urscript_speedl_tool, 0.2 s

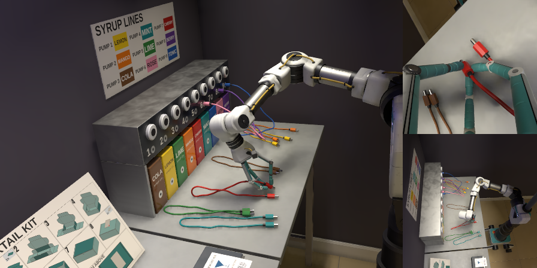R 161 771 1218, 47 88 0, -88 47 0, 13, tips 0 -19 198, 8 4 198, -10 5 198. Base. Camera 1681, -4 41 91, 99 10 0

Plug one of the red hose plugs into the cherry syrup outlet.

speedl(in_tool([0.003, -0.024, -0.047, 0.00, 0.00, 0.00]), a=5)
rq_move(255)
set_thumb([0.000, 0.000, 0.000])
set_index([0.005, 0.002, 0.003])
set_middle([0.006, 0.003, 0.001])
set_base([0.000, 0.000, 0.00])
